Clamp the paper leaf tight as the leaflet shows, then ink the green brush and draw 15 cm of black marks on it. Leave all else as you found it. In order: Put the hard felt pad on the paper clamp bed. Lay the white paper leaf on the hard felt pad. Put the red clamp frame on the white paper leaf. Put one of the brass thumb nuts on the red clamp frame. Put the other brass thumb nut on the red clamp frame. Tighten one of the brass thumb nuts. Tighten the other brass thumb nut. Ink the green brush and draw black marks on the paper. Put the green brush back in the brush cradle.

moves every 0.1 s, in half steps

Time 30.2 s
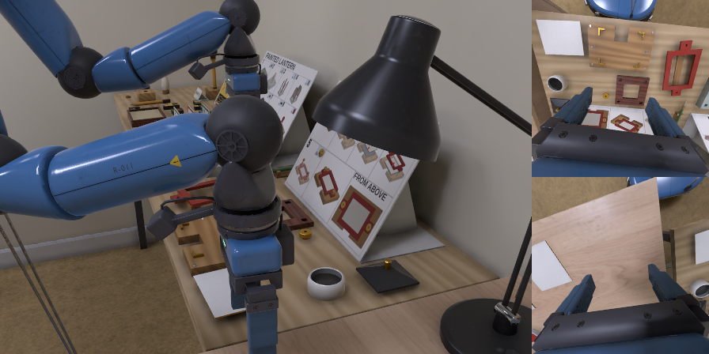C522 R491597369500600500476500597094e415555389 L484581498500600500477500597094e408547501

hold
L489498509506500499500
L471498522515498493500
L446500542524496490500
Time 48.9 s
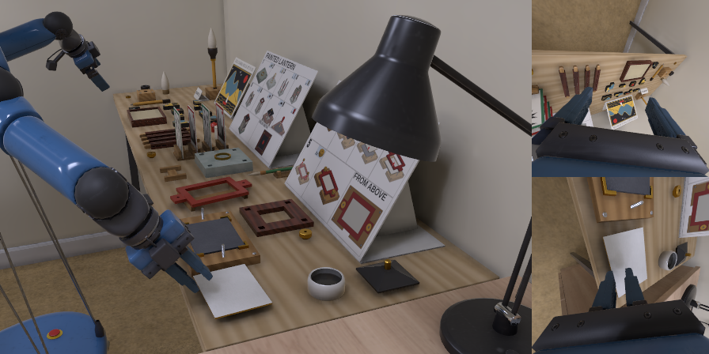C522 R467624438555581522575441531020e377549472 L366578656520573566460445573094e281551591

R504528502
R504530502
R505526504
R507516503
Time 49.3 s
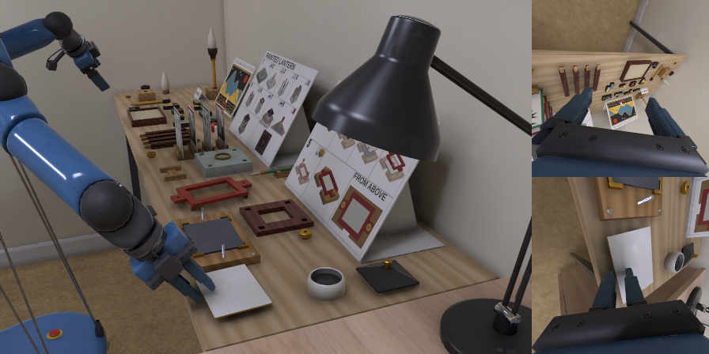C522 R468630438555581522575441531020e380547470 L366578656520573566460445573094e281551591

R507510503
R508506502
R507504503
R504502502
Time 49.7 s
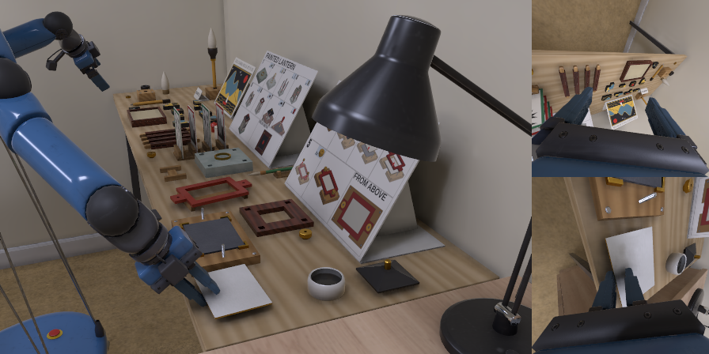C522 R469632439554581522575441531020e383545469 L366578656520573566460445573094e281551591

hold
hold
R500500500500500500490
hold
hold
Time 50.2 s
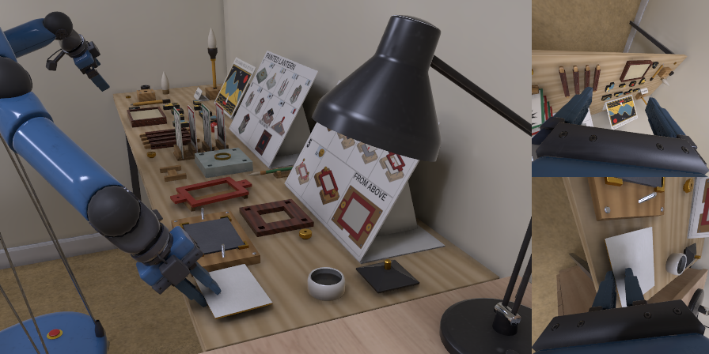C522 R470632439555581522575441531016e383545469 L366578656520573566460445573094e281551591

hold
hold
hold
R498502501500500500493
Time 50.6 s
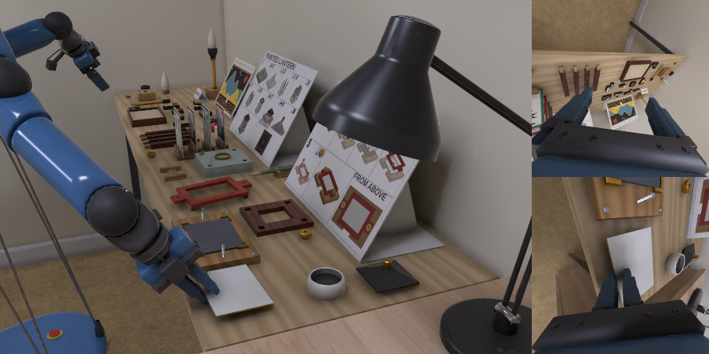C522 R470632439555580523574440531014e383545469 L366578656520573566460445573094e281551591

R498496501502500496500
R497490499505500492493
R500482500506500487494
R501476502506500483495
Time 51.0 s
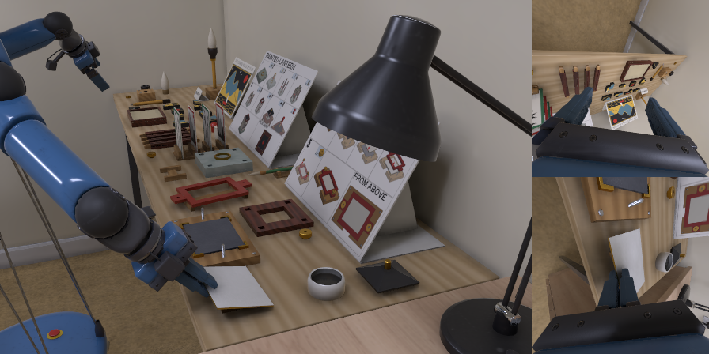C522 R470627439563573526568432528008e380547469 L366578656520573566460445573094e281551591

R508472505508500479500
R510470505508500479500
R510474505509500483500
R508482505506500487500
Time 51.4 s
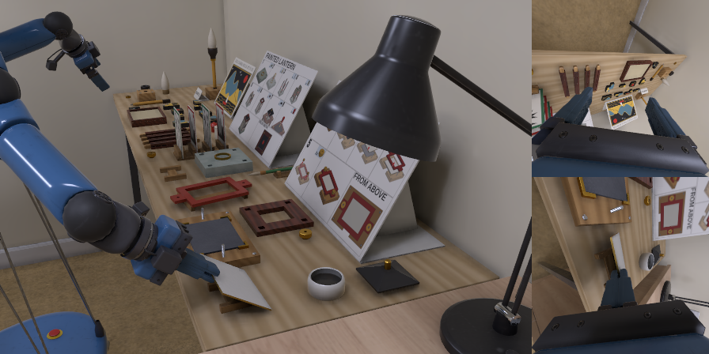C522 R472622440573562530557421523003e377549470 L366578656520573566460445573094e281552591

R504490502
hold
hold
R500500500
R500496500
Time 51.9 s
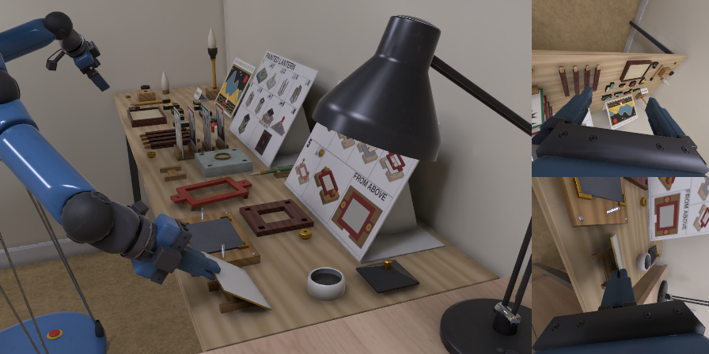C522 R472621440574560530556420523002e376549470 L366578656520573566460445573094e281551591

R500480500
R498460501
R497438502
R494426506
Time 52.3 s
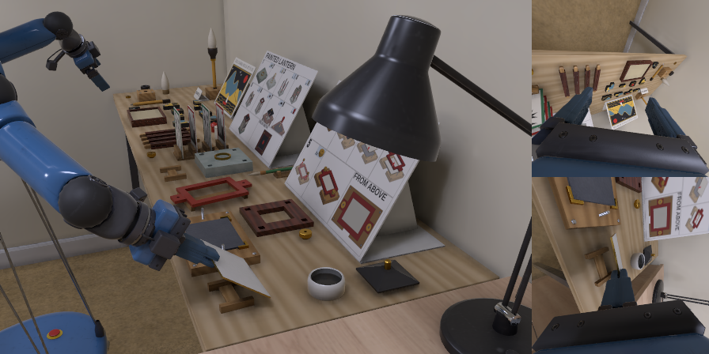C522 R472613440574561530556420523002e373551473 L366578656520573566460445573094e281551591

R489434528
R484452554
R478476583502502499500
R473492607502504499500
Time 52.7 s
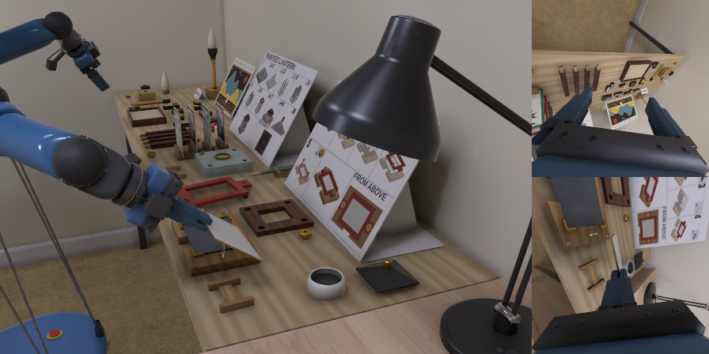C522 R469602451574561530556420522002e363557483 L366578656520573566460445573094e281551591

R471498618
R470498616500502500500
R469502612
R473510603502502499500
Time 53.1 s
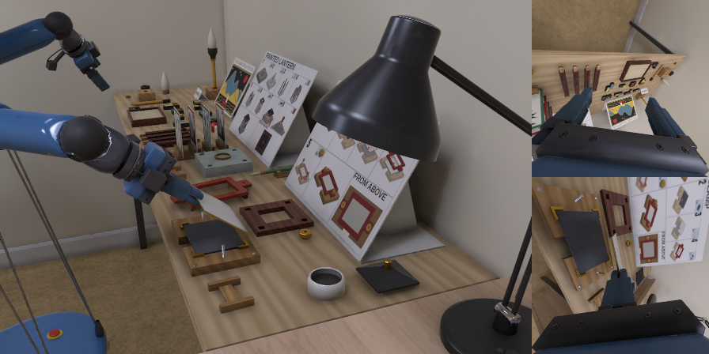C522 R462602477574561528557421521002e348560497 L366578656520573566459445573094e281552591

R483530576
R491548547
R500550523501500502500
R504542507
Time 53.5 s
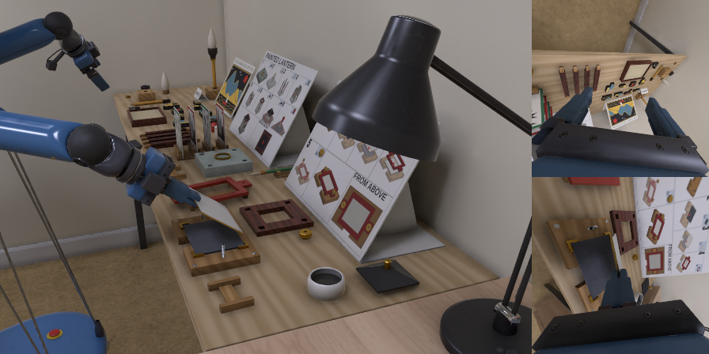C522 R460611488574561527558421520002e342560500 L366578656520573566460445573094e281552591

R503522501
hold
hold
hold
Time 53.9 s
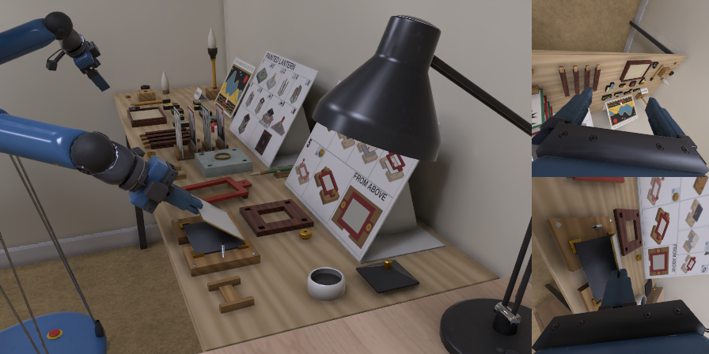C522 R460613489574561527558421520002e343560500 L366578656520573566460445573094e281551591

hold
R499506498499500498500
R499510498
R499510498501500497500
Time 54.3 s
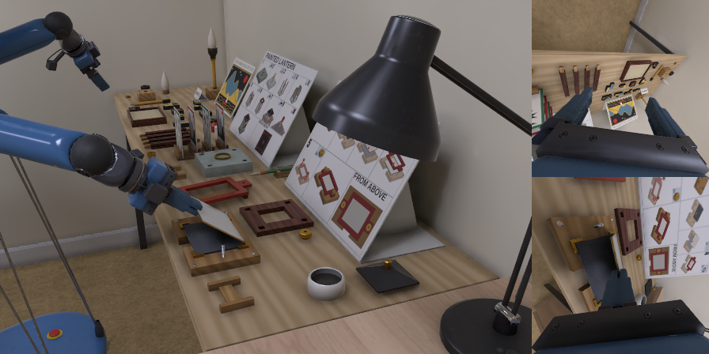C522 R460615488575561527557420521002e343560500 L366578656520573566460445573094e281551591

R500510500
R497512499498502504500
R495516499495502510500
R491524496493500516500
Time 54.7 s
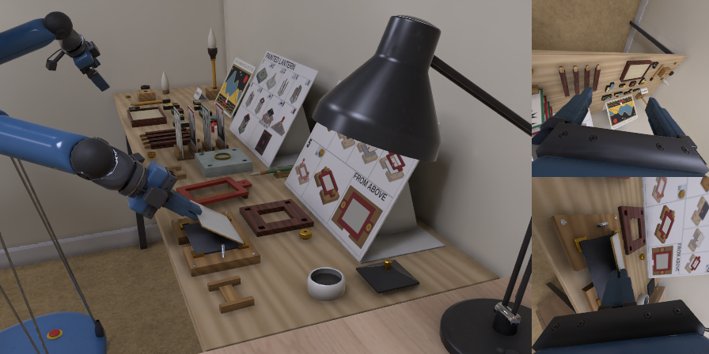C522 R459617488573563526559422521003e343560499 L366578656520573566460445573094e281551591

R491532496493500520500
R492536498493500523500
R495534499493500523500
R497530499492500521500
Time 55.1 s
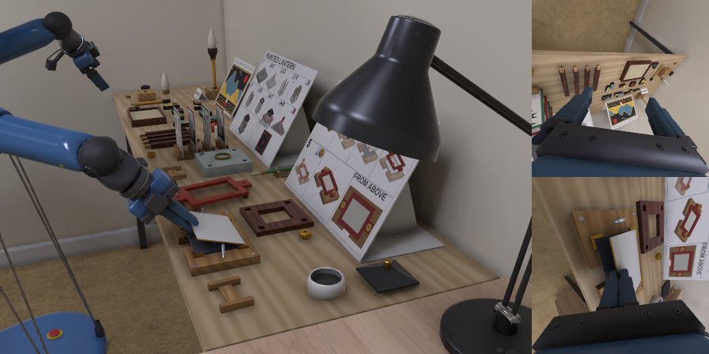C522 R457623487563574522570433525006e346560499 L366578656520573566459445573094e281551591

R500528500494500517529
R503522501496500512500
R505512501497500507500
R508506502498500504500
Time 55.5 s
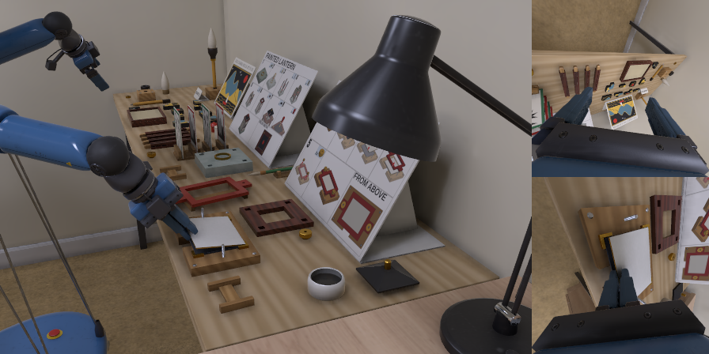C522 R456627487557580520575440527008e349560498 L366578656520573566459445573094e281551591

hold
hold
R497502499
hold
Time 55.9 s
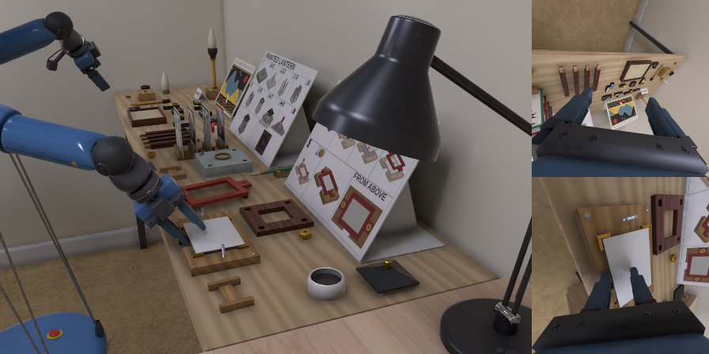C522 R457628487556581519576441527035e350560498 L367578656520573566460445573094e281552591

hold
hold
hold
hold
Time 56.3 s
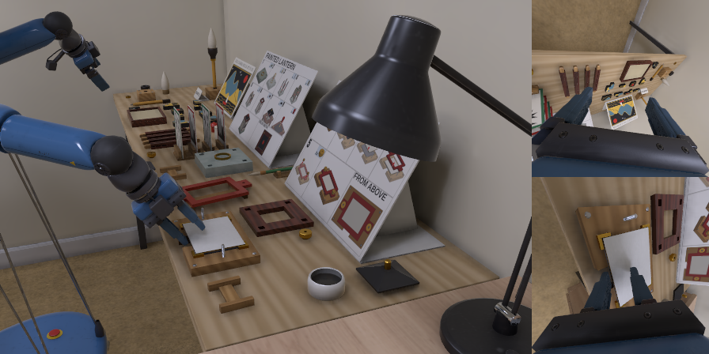C522 R457628487556581519576441527035e350560498 L366578656520573566460445573094e281551591

R492486498
R485470495
R483454494
R485444498500498500500
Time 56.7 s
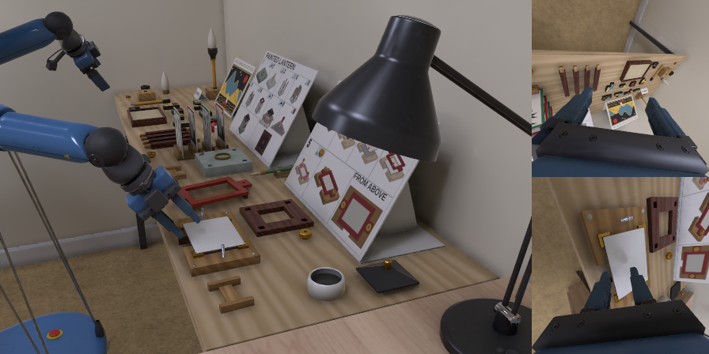C522 R454622486556581519576441527035e346560499 L366578656520573566460445573094e281551591

R489444513497488502500
R496454535490476503500
R501476572484456508500
R502496601476438510500
